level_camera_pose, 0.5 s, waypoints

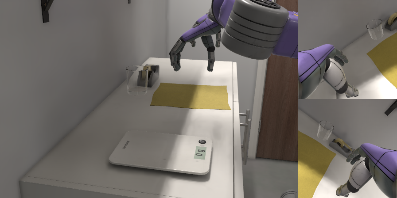R 218 230 1292, 0 100 0, -98 0 21, 76, tips 15 1 124, 21 91 126, 4 93 125, -12 93 122. L 127 228 922, 0 100 0, 98 0 -21, 75, tips 15 -2 124, 21 -91 126, 4 -92 125, -12 -92 122. Camera 389, 0 33 94, 100 0 0
R554558573500600500402500521076t500500500i500500500m500500500r500500500 L532557481500600500598500479075t500500500i500500500m500500500r500500500

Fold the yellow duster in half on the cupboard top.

R546574569500600500402500518034t500521500i500477500m500476500r500476500 L533574497500600500598500482033t500479500i500523500m500524500r500523500
